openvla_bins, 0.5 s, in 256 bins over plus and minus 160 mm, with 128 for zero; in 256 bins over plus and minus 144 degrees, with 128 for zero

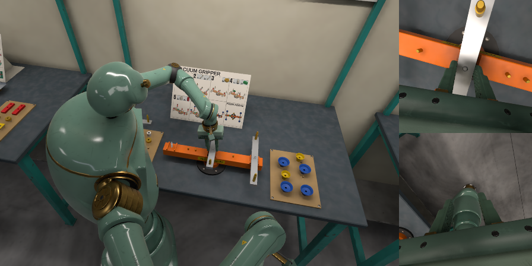R 143 371 727, -3 69 72, -37 66 -65, 45. L 62 71 1190, 11 78 62, -98 -3 22, 30. Base. Camera 1019, 3 -69 -72

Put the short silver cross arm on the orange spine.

128 128 128 128 128 128 104 128 135 135 128 128 128 42 128 128 128
